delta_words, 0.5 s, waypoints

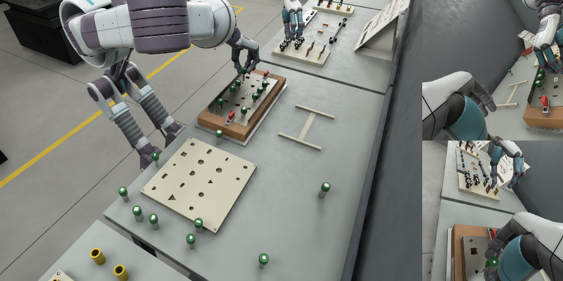R 134 599 1013, 2 100 1, 91 -2 42, 14, tips 21 41 153, 34 75 154, 9 75 154. L 357 539 1199, 7 91 -40, -15 41 90, 50, tips 21 -23 154, 30 -93 154, 6 -93 154. Base. Camera 1567, 0 71 70, 100 0 0

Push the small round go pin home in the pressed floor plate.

R down 8 away 8 tipaway 0 close 14t501515496i498492498m500493497 L left 1 close 1t500500500 B500500500
